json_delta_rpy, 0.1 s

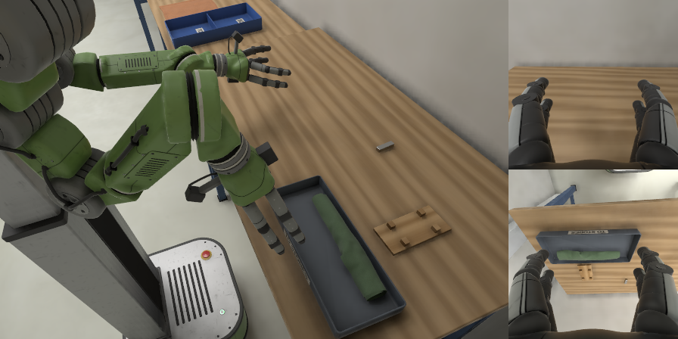R 309 -297 1049, 35 -1 -94, 1 100 0, 126, tips 18 -74 146, 18 74 147, -18 74 147, -18 -74 147. L 507 179 1021, 97 -1 -26, -2 -100 0, 126, tips 18 74 147, 18 -74 147, -18 -74 146, -18 74 147. Base. Camera 203 -609 1498, 18 66 -73, 94 -34 -8

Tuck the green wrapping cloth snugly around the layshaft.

{"done": true}
